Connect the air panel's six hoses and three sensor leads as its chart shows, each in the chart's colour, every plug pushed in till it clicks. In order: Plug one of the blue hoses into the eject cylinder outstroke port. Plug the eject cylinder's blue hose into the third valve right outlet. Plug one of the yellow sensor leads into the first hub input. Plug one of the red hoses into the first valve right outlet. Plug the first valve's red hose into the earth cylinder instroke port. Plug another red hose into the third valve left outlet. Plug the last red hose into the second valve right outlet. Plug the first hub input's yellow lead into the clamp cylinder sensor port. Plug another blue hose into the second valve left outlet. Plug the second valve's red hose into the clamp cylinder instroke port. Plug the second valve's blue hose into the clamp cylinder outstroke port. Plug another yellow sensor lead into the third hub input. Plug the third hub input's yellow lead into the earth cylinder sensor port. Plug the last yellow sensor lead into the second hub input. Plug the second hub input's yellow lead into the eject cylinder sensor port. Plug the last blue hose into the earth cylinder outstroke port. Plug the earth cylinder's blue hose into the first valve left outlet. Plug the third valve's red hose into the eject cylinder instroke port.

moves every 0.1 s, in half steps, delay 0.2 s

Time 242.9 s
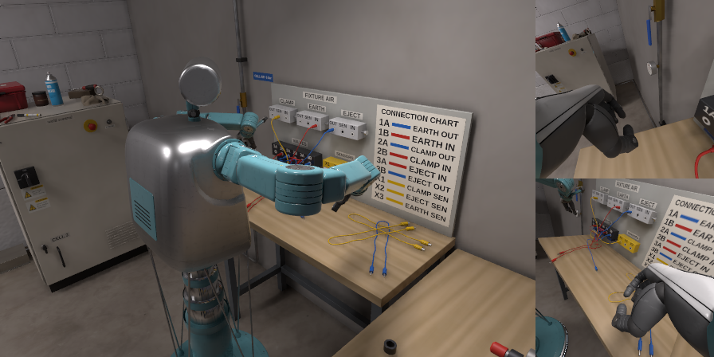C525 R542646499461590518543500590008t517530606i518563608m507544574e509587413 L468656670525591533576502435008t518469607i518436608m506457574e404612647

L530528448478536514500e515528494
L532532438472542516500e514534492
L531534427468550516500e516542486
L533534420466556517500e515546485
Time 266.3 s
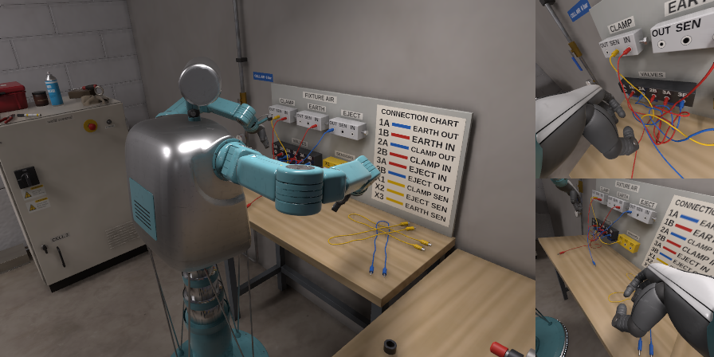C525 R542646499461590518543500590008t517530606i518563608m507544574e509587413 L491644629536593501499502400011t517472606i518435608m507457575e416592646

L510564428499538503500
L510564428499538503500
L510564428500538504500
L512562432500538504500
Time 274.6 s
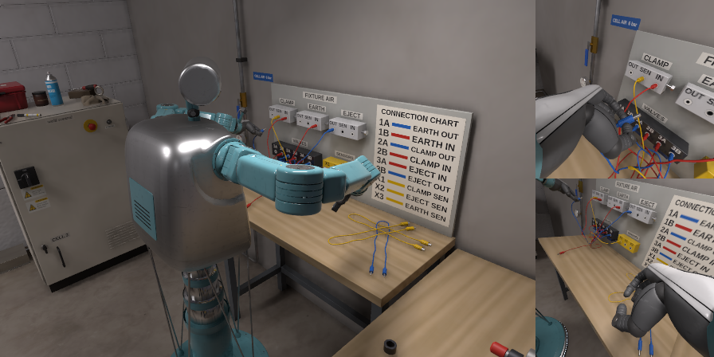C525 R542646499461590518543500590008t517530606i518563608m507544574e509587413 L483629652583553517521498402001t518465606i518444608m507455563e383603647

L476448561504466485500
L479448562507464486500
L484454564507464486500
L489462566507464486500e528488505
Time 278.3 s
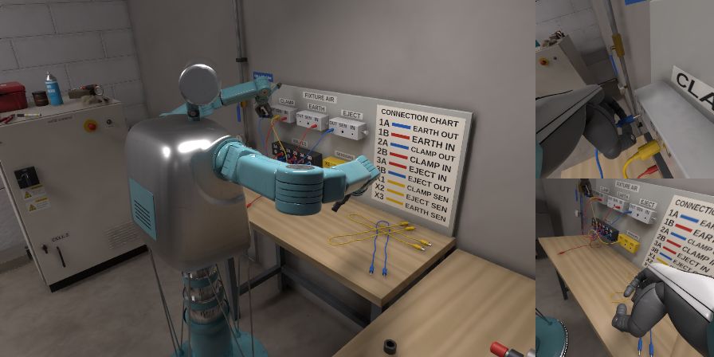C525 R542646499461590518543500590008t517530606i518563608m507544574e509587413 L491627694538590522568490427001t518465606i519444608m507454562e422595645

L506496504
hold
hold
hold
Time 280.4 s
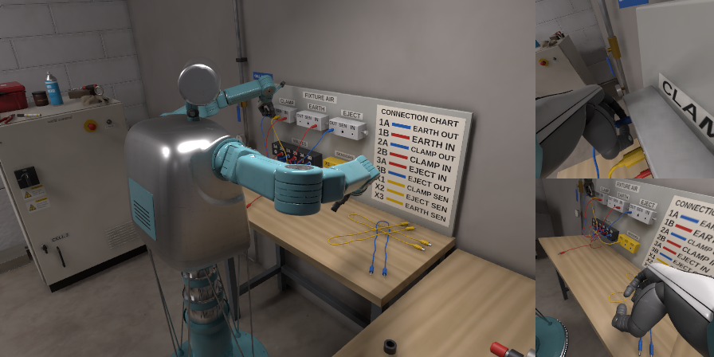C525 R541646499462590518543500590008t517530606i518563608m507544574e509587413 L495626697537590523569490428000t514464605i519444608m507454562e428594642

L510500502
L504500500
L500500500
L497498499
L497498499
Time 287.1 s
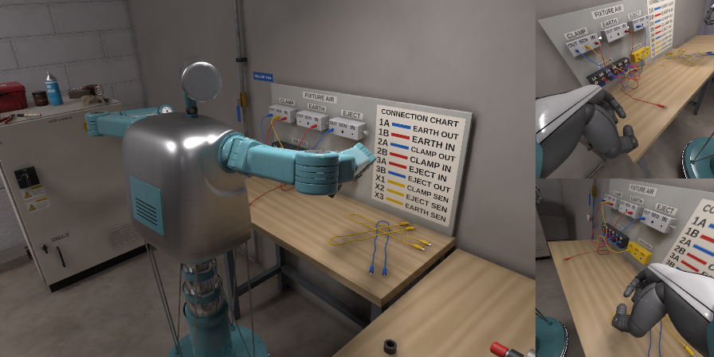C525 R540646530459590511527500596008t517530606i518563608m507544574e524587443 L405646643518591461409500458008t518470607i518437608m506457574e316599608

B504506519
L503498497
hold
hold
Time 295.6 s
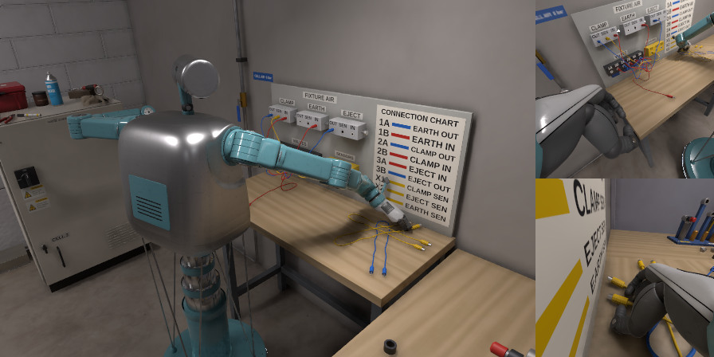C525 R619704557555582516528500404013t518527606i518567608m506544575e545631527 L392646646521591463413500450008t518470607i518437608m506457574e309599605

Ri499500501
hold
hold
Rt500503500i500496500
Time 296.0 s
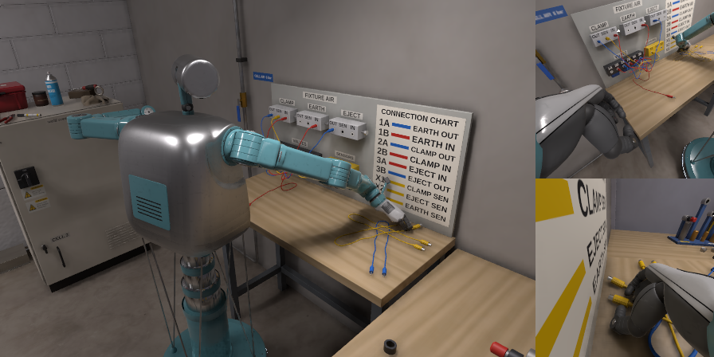C525 R619704558555582516528500404013t518527607i517567608m506544575e545631527 L392646646521591463413500450008t518470607i518437608m506457574e309599605

Rt500505500i501495500
Ri501495500
Ri501495500
Ri500495500
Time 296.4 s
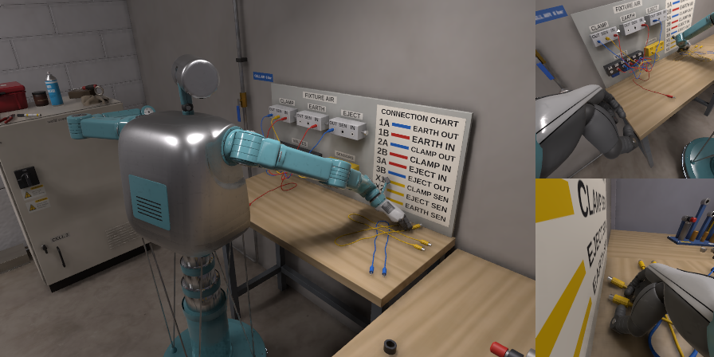C525 R620704558555582516528500404009t518529607i518564608m506544575e545631527 L392646646521591463413500450008t518470607i518437608m506457574e309599605

Rt499502500i500495500
Rt499503500i500495500
Rt500500499i500498499
Rt500504498i501495497m500500498
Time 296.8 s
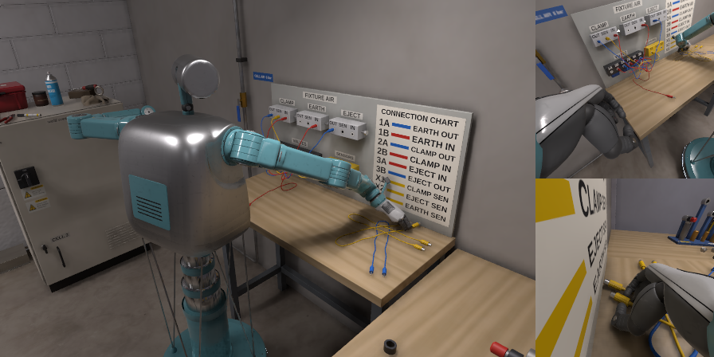C525 R620704558555582516528500404005t518532607i518559608m506544575e545631527 L392646646521591463413500450008t518470607i518437608m506457574e309599605

Rt501507496i502492495m501500497
Rt501509496i502491495m501500497
Ri501491496m500500497
Rm500500497
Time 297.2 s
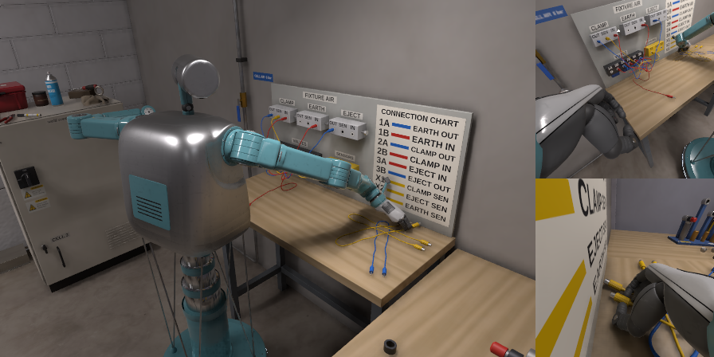C525 R620704558555582516528500404003t518533606i519558607m506544572e545631527 L392646646521591463413500450008t518470607i518437608m506457574e309599605

Rm500500497
Rm500500497
hold
R498502501t501509496i502490495m500500497
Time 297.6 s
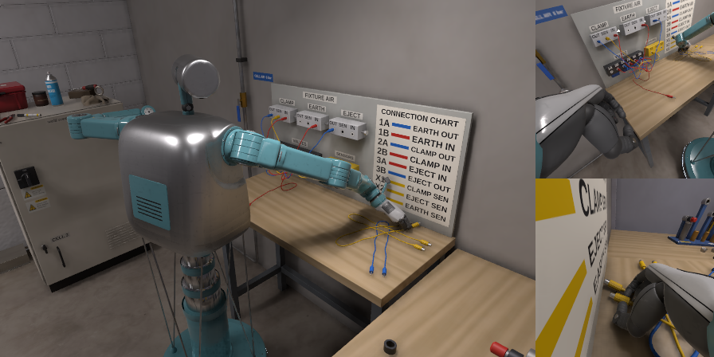C525 R620704558555582516528500404002t518534606i518558608m506544568e545631527 L392646646521591463413500450008t518470607i518437608m506457574e309599605

R498498501m500500497
R496492500501500497500i502489495m500500497
R493482499504500494500m500501497
R488472497504500489500t500506497i501492496e512494462
R480466498505500487500t500504498i501494497e506508449
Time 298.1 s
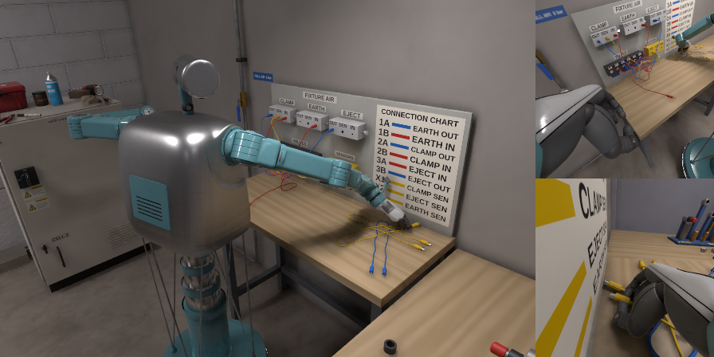C525 R619703558556581516528500404002t518534606i518558608m506544564e546629524 L393646646521591463413500450008t518470607i518437608m506457574e309599605

R470458502505498482500t500505498e497524438
R466444506506494480500i502492496e492530436
R460434513508490479500t501507497e490522441
R453430523509488481500t501508496i502490495e493510453
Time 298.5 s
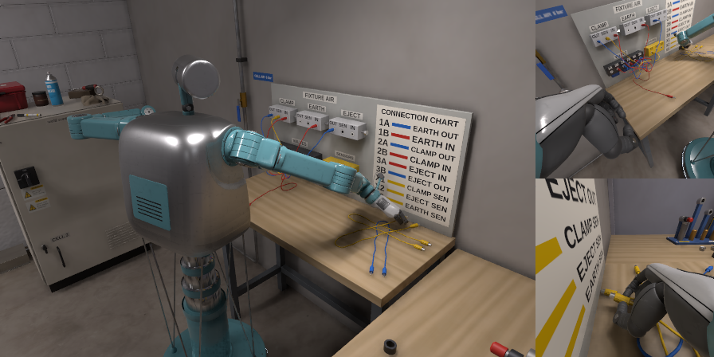C525 R614695558564574520530500405003t518534606i518558609m506545563e547633512 L393646646521591463413500450008t518470607i518437608m506457574e309599605

R445428535507484486500t501509496i501489494e495508467
R440428544505480491500t501510495e492514477
R437430551506478493500i502489494e488522488
R434432555506478493500e482530499
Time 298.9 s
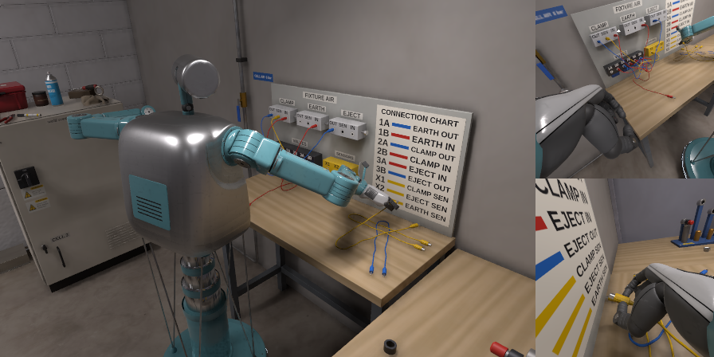C525 R604680564569565531539502408002t518534606i518558608m506545563e545635505 L393646646521591463413500450008t518470607i518437608m506457574e309599605

R432438558506476493500e478538510
R429444562506476493500e473544518
R425454563506478493500e465550530
R423460564506478493500e458554538
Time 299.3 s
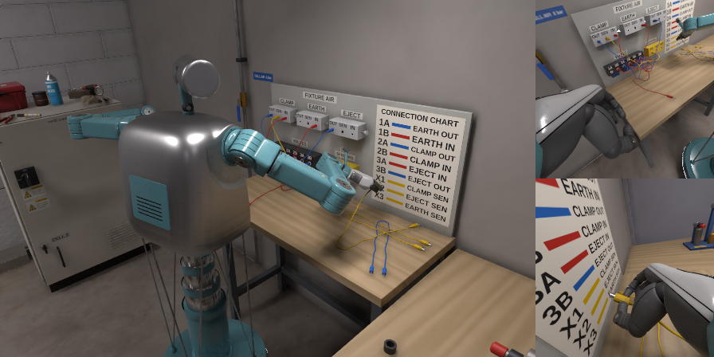C525 R590666576566561545554503416002t517534606i518558609m506545563e541642506 L393646646521591463413500450008t518470607i518437608m506457574e309599605

R422468567507476495500e451558543
R421478569508476494500e444558546
R424490566507478495500e438554547
R431500561504482498500e443544545
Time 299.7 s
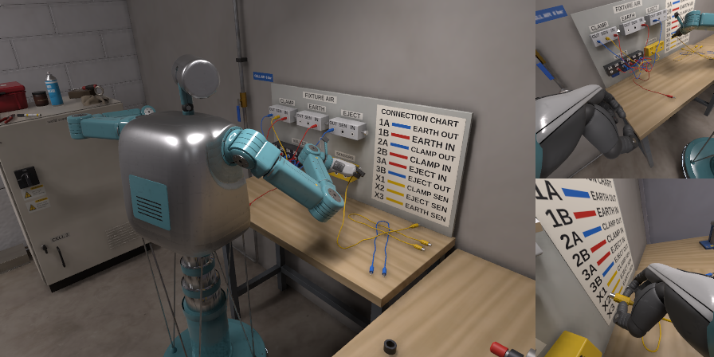C525 R574657590559556558568505426002t517534606i518558609m506545563e531654515 L393646646521591463413500450008t518470607i518437608m506457574e309599605

R444512551499488503500t501508496i502490494
R458522538495492509500t501505498i501493496
R475530524490500513500t501504499i501494497
R491536510484506518500
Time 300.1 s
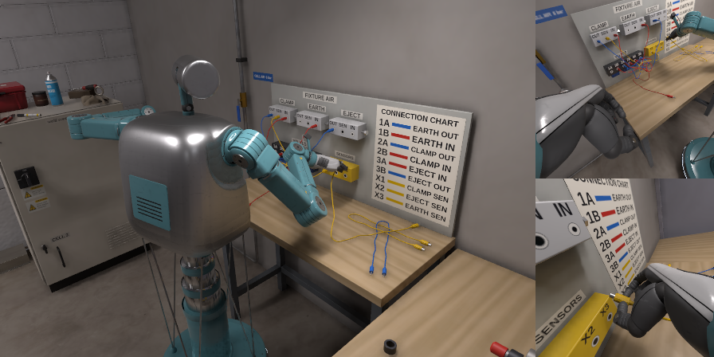C525 R560658602553555565575506434002t517534606i518558609m506545563e522660523 L392646646521591463413500450008t518470607i518437608m506457574e309599605

R505538502479510522500
R514538496478512525500
R515536494479512522500
R512530493482510519500i501493496
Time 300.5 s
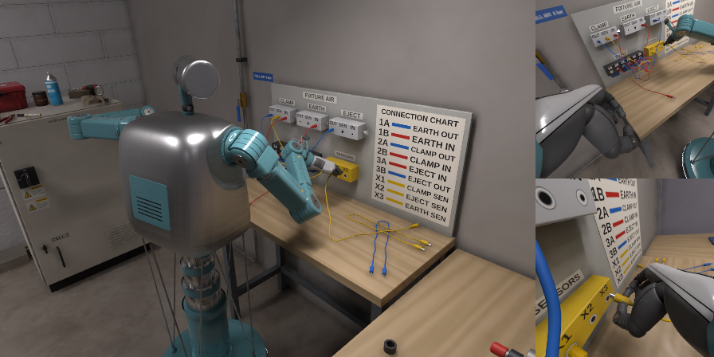C525 R559666604547569555571508430003t518534606i518558609m506545563e520660530 L393646646521591463413500450008t518470607i518437608m506457574e309599605

R508520494487508515500
R505514498491506508500
R504508498495504504500i501494497
hold
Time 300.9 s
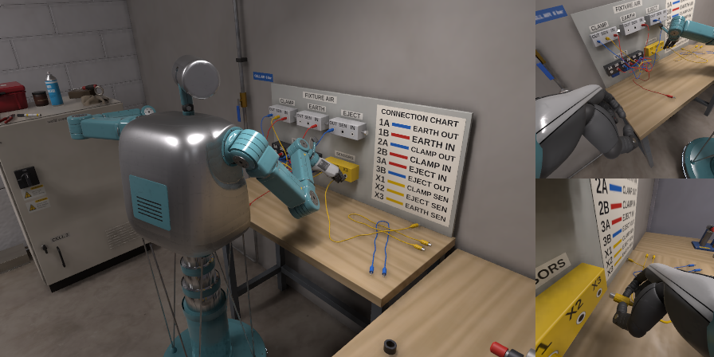C525 R561672602541580543565508425003t518533607i518558609m506545563e519659534 L393646646521591463413500450008t518470607i518437608m506457574e309599605

hold
hold
hold
R504502505498498501500
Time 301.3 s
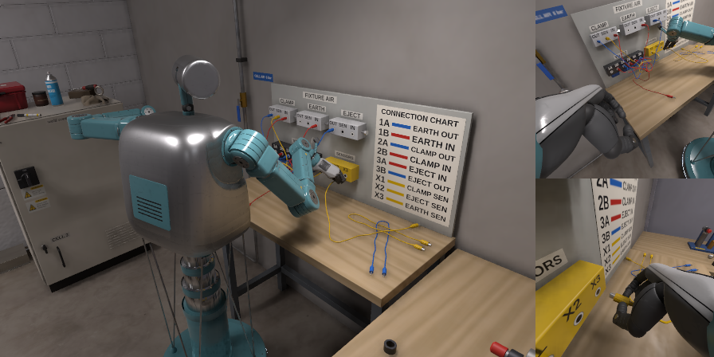C525 R561673602540581542564507424003t518533607i518558609m506545563e519659535 L393646646521591463413500450008t518470607i518437608m506457574e309599605

R511502510496496502500
R517502514497496503500
R517502514497496503500
R514500511
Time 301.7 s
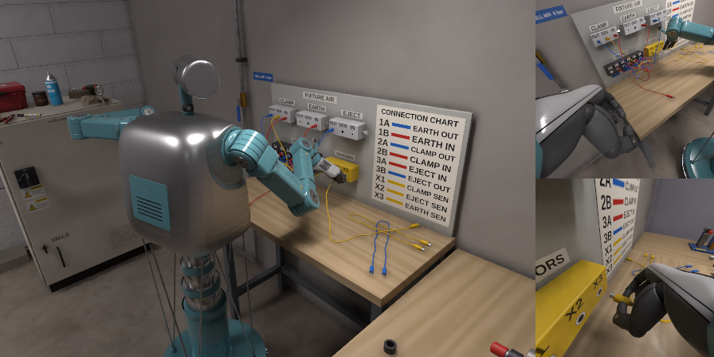C525 R563673603539583541565507425003t518533607i518558609m506545563e520658536 L393646646521591463413500450008t518470607i518437608m506457574e309599605

R510500509
R510498507
R508498508499500503500
R507498506496500506500
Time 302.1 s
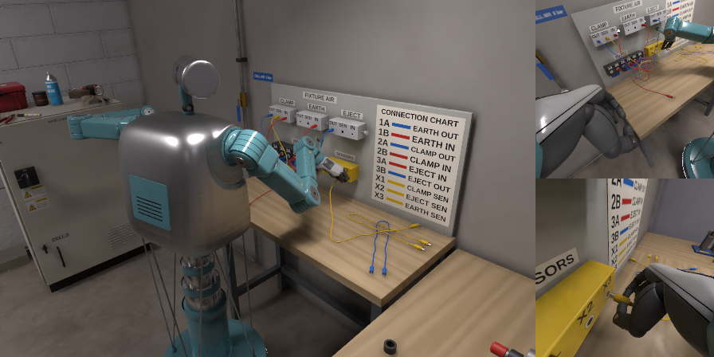C525 R565673606537583541566507426003t518533607i518558609m506545563e521656538 L393646646521591463413500450008t518470607i518437608m506457574e309599605

R504498505494498507500
R503498503t501506497i501493496
R503500501498500501500t501507497i501492496
R503500501t501508496i502491495
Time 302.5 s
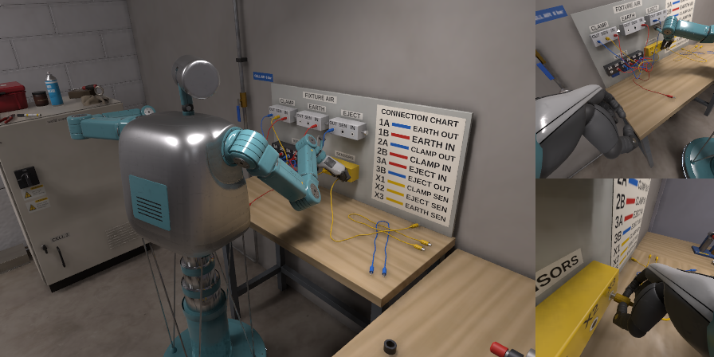C525 R566673606534586539567507426003t517533606i518558609m506545563e521655540 L392646646521591463413500450008t518470607i518437608m506457574e309599605

Rt502509496i502490495
Rt502510496i502489494
Rt502512494i503486492
R500500504t503520488i504480486m500500501
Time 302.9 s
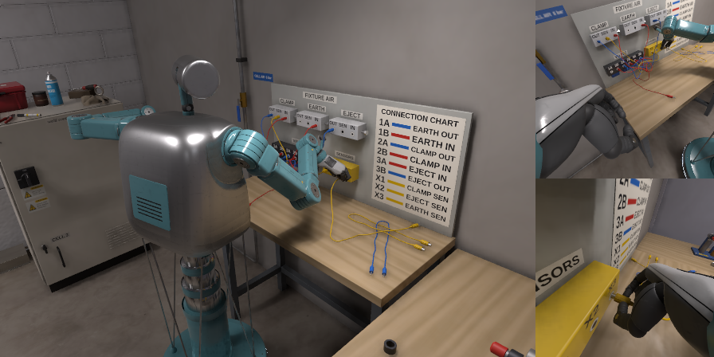C525 R566673606534586538566507426002t517534606i518558609m506545563e521655540 L392646646521591463413500450008t518470607i518437608m506457574e309599605

Rt504524485i506477482
Rt504524485
Ri506476482m500500499
R502500505
R507498510
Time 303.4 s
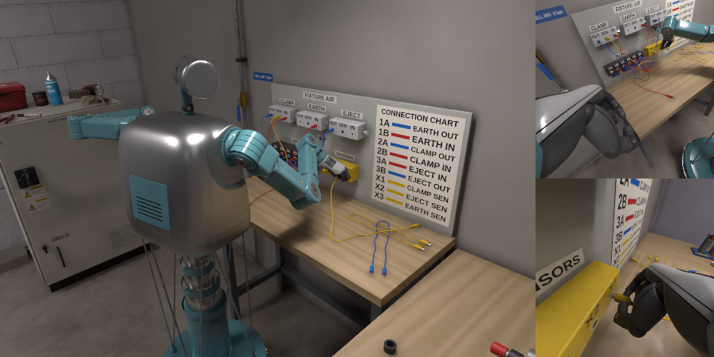C525 R566673606534586538566507426001t517535605i518558608m506545563e521655540 L392646646521591463413500450008t518470607i518437608m506457574e309599605

R509498511
R510498513
R513496514
R514496516
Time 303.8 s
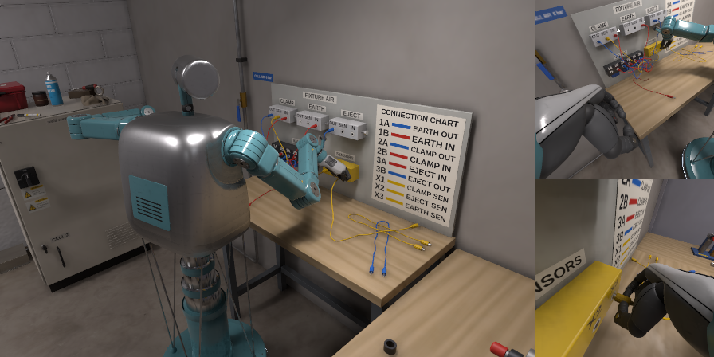C525 R567673607534586538566507425001t517535605i518558608m506545563e521654541 L392646646521591463413500450008t518470607i518437608m506457574e309599605

R513496514
R507496512
hold
hold
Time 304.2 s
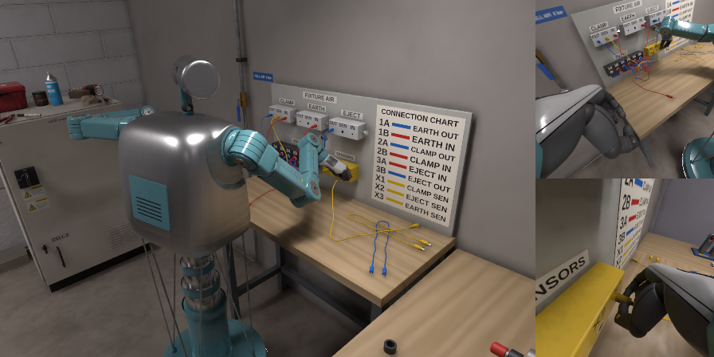C525 R568673608534586538566507425001t516535605i518558609m506545562e521653542 L392646646521591463413500450008t518470607i518437608m506457574e309599605

R505498507
R502500504
R497500499
R495502498
R495502498
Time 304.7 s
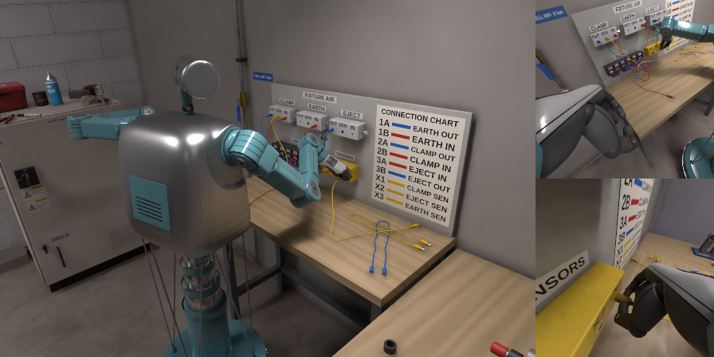C525 R568673608534586538566507425001t517535605i518558609m506545562e521654541 L392646646521591463413500450008t518470607i518437608m506457574e309599605

Rt503522485i505477483
Rt503523485
Rt503524484i506476482
hold
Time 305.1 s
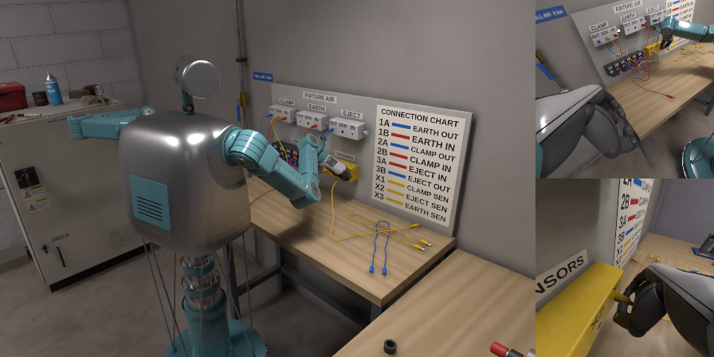C525 R568673608534586538566507426001t518535606i518557609m506545562e521654541 L393646646521591463413500450008t518470607i518437608m506457574e309599605

Rt501513493i503486492
R498500501t500500499i500499500
Rt500499500i500501500
Rt500498500i500501500
Rt500498500i500501499
Rt500497500i500501499
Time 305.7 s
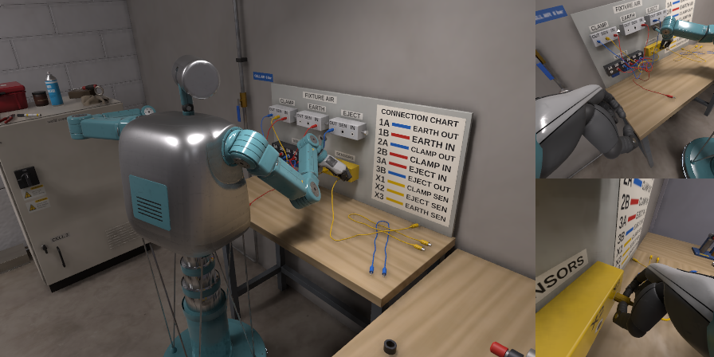C525 R567673608534586538566507426004t518534606i518560609m506545562e521654541 L392646646521591463413500450008t518470607i518437608m506457574e309599605

Rt500494502i500505499m500499504
Rt500496501i500505499m500499506
Rt500499500m500500506e509492496
Ri500501499m500500506e529480492
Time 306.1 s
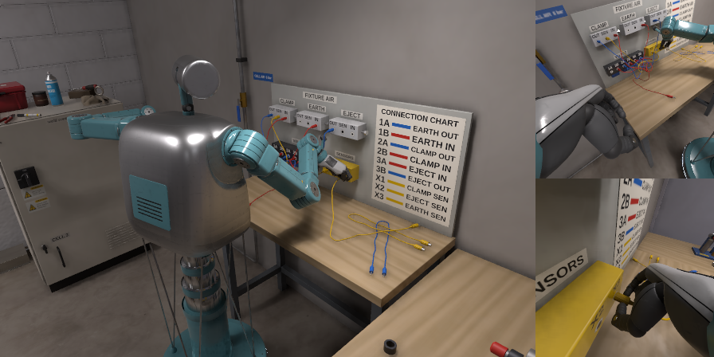C525 R567673608534586538567507426010t518529607i518563608m506544565e521654541 L392646646521591463413500450008t518470607i518437608m506457574e309599605

Ri500499500m500500506e545468487
R502500499e549462487
Re548456490
Re544454492
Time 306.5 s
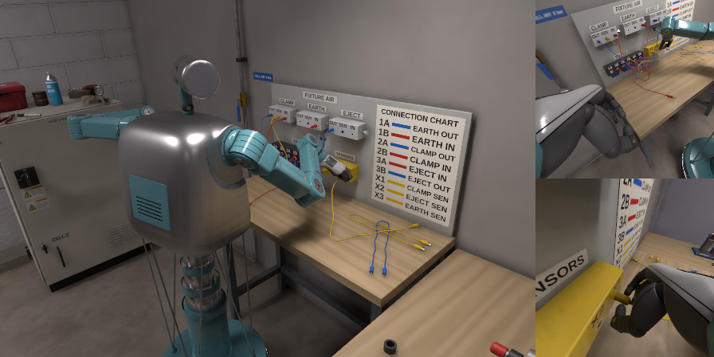C525 R567673608534586538567506426010t518529606i518565608m506544572e529649539 L393646646521591463413500450008t518470607i518437608m506457574e309599605

Rm500500501e541452493
Re538450497
Rm499500501e535448500
Rm499500501e529452501
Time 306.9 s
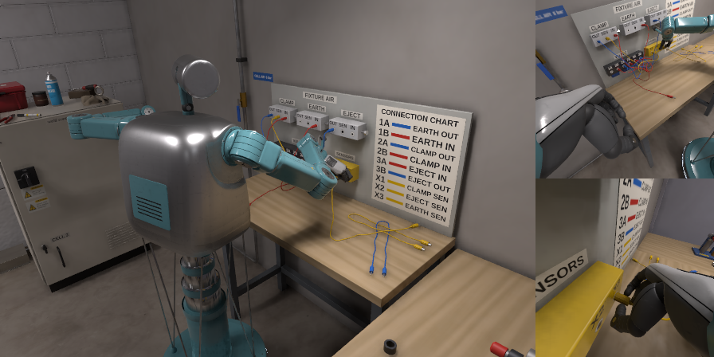C525 R567673608535586538566506425010t518529606i518564608m506544574e537639537 L393646646521591463413500450008t518470607i518437608m506457574e309599605

hold
hold
hold
R500500500500500500500m501500501
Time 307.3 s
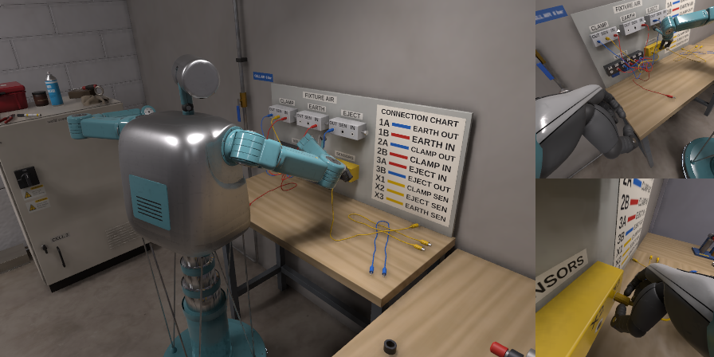C525 R567673608534586538566507426010t518529606i518564608m506544574e541633537 L393646646521591463413500450008t518470607i518437608m506457574e309599605

Re494514501
Re483530501
Rm500500499e474542500
Re470544502
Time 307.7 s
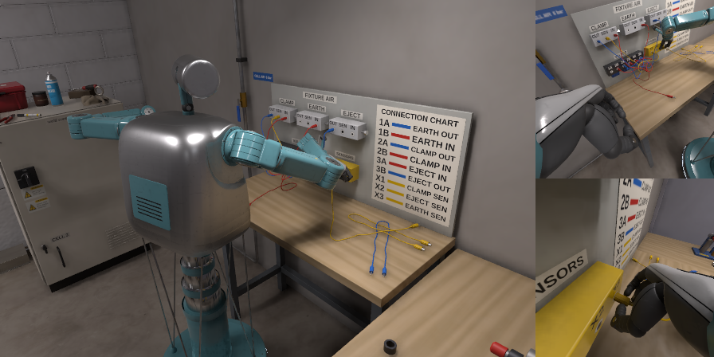C525 R567673608534586538566507426010t518529606i518564608m507544575e539636537 L393646646521591463413500450008t518470607i518437608m506457574e309599605

Re469544503
Re466540506
Rt499498500i499502500e469534505
R497496497
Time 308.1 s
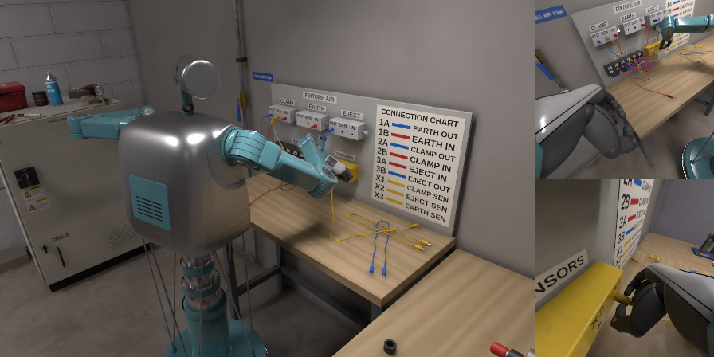C525 R567673608534586538567507426010t518529606i518564608m506544574e533644538 L393646646521591463413500450008t518470607i518437608m506457574e309599605

R492486506502498499500e477520508
R488476507504496498500e433550523
R485480487500500500500e406566524
R479484468497504499500e419554514
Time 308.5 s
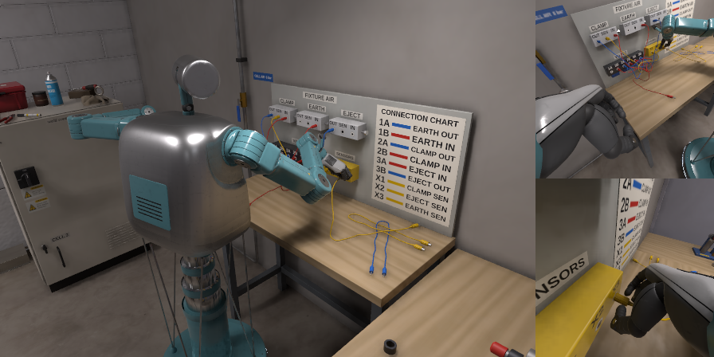C525 R566670609533585540568508427012t517527606i517566608m506544574e525651540 L393646646521591463413500450008t518470607i518437608m506457574e309599605

R471480464e426542511
R460480463e417540510
R454482459e412536508
R451482454497502499500e416530502
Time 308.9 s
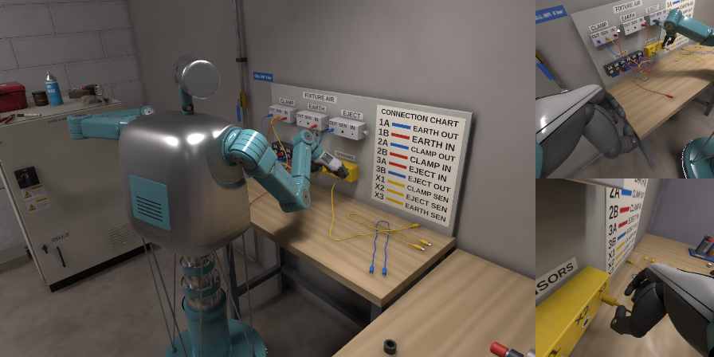C525 R560666601534586539567507426013t517527606i517566608m506544574e508661542 L393646646521591463413500450008t518470607i518437608m506457574e309599605

R458480449e428522499
R475474448499504498500e446514502
R498468451499506498500e469506503
R524470450499508498500e496500502
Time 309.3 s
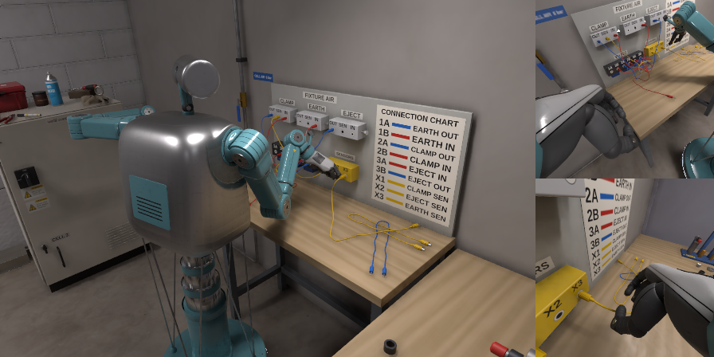C525 R552662591535586538566507425013t517527606i517566608m506544574e493666542 L392646646521591463413500450008t518470607i518437608m506457574e309599605

R547478449498510496500e525498491
R566492447500510496500e544500476
R578504444500512496500e547502468
R585516439498512496500
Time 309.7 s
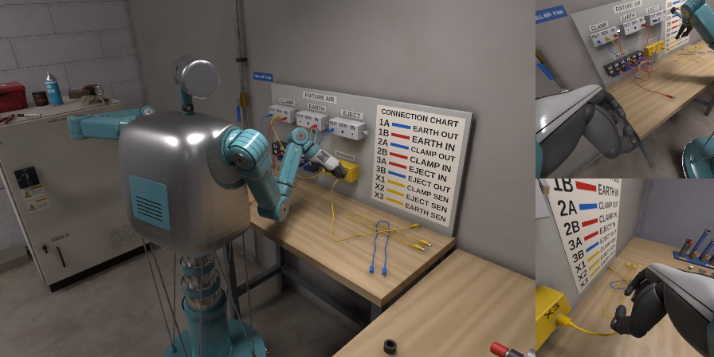C525 R561657580539585535561505421013t517527606i517566608m506544574e496666541 L392646646521591463413500450008t518470607i518437608m506457574e309599605

R588524437498512496500
R588528437500510496500
R588528437500510496500
R588528437500512496500e534496463
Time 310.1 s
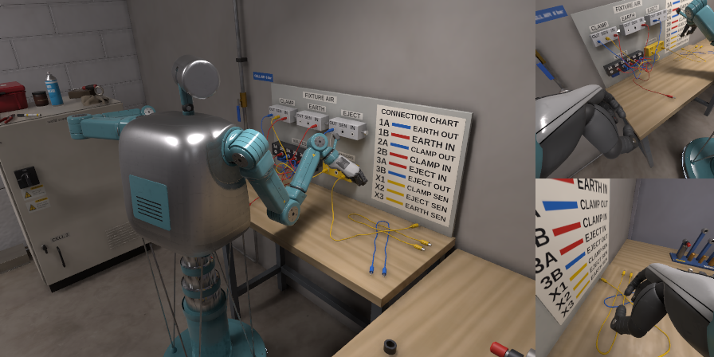C525 R579662567543584532554503416013t517527606i517566608m506544574e504667534 L393646646521591463413500450008t518470607i518437608m506457574e309599605

R586532438500512496500e537494464
R584538442498512496500
R577546447498510496500
R570556454500510496500
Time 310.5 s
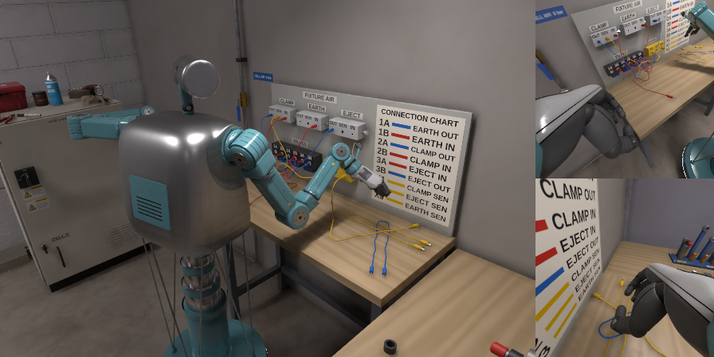C525 R598669554548584527547502412013t517527606i517566608m506544574e511666527 L393646646521591463413500450008t518470607i518437608m506457574e309599605

R558566464500510496500
R549570478498508496500
R542570492498506496500
R537566504
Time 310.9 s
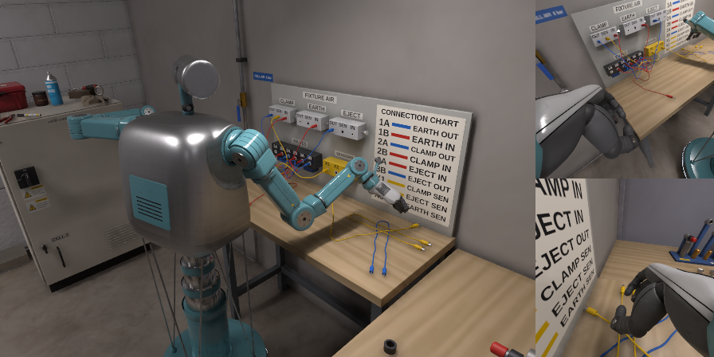C525 R611681546551583524541501409013t517527606i517566608m506544574e514665524 L393646646521591463413500450008t518470607i518437608m506457574e309599605

R530556513501502497500
R523542518
R518532516
R512522512500500500500
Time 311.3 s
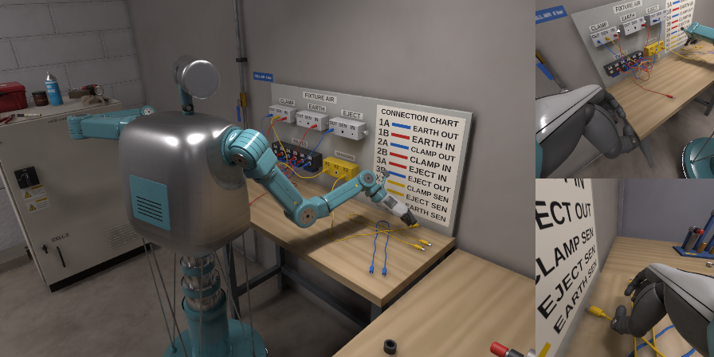C525 R617693547553582522539500408013t517527606i517566608m506544574e517663526 L393646646521591463413500450008t518470607i518437608m506457574e309599605

R508512508
hold
hold
hold
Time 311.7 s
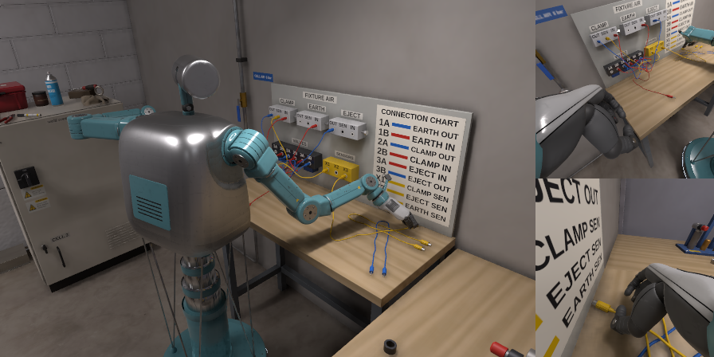C525 R619696549553582522539500408013t517527606i517566608m506544574e519661528 L393646646521591463413500450008t518470607i518437608m506457574e309599605

R506504504
R513508510500502500500
R523512514500504500500
R530516518500504500500
R527518517
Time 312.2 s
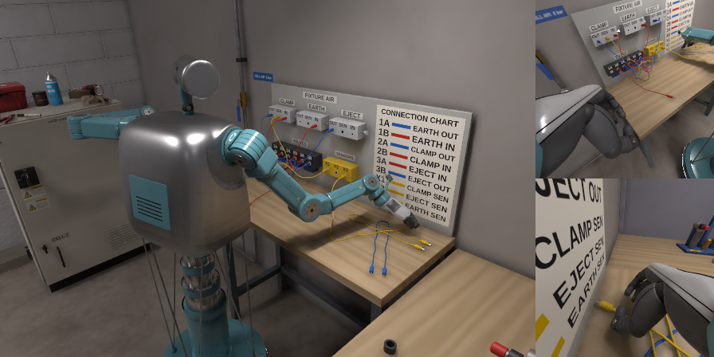C525 R622698550553582522538500407013t517527606i517566608m506544574e522658530 L393646646521591463413500450008t518470607i518437608m506457574e309599605

R519520514500502500500
R512522508
R506522504
R503520501
